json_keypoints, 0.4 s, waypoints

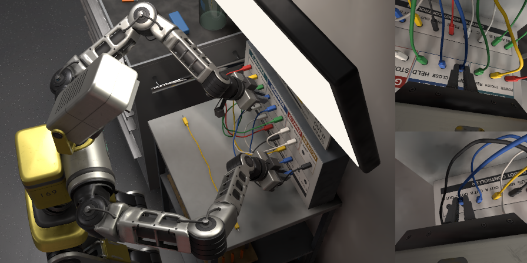R 601 -153 106, 73 7 -68, -10 100 1, 12. L 603 68 209, 74 8 -67, -11 99 0, 12. Base. Camera 123 -915 1603, 15 54 -83, 96 -28 -1
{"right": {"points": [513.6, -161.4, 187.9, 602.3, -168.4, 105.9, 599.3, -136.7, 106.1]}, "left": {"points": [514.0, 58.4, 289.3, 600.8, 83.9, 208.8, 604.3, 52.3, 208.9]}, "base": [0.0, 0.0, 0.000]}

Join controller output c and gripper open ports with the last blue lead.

{"right": {"points": [532.0, -160.0, 185.2, 621.0, -160.9, 104.2, 619.0, -141.0, 104.2]}, "left": {"points": [515.6, 58.6, 288.7, 603.5, 78.0, 208.7, 605.7, 58.1, 208.8]}, "base": [0.1, 0.0, 0.000]}
